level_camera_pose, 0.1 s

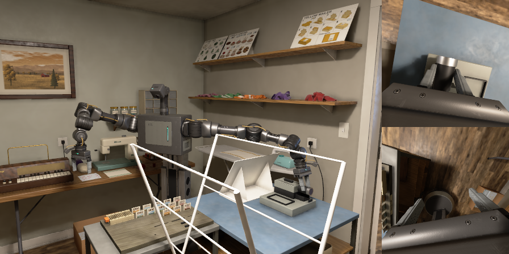R -650 476 1568, 0 100 0, -90 0 43, 110. L 680 576 1541, 17 95 -25, -83 0 -56, 43. Base. Camera 1502, 0 14 99, 100 0 0
R337619642500600500410500543110 L670644635517595475417500444043 B500500500

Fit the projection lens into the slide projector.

L670645636517595474417499444033
